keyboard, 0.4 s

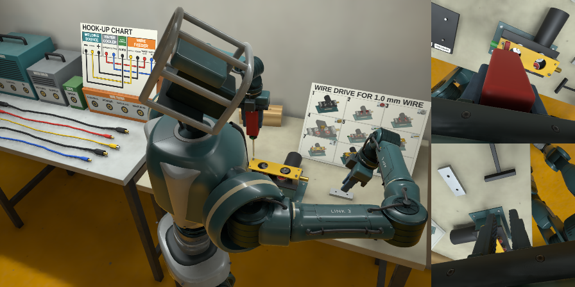R 331 869 817, -33 93 15, -40 0 -91, 19. L 61 771 1038, 0 100 0, 97 0 -26, 42. Base. Camera 1045, -5 63 77, 100 8 0

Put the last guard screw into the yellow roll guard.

L> a1 f5 w2 x17
